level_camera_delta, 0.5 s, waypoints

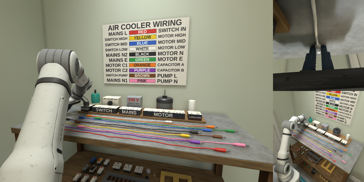R -434 232 799, -63 76 16, -25 0 -97, 10. Camera 248, 0 14 99, 100 0 0

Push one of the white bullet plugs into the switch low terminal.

R507434502519500495490
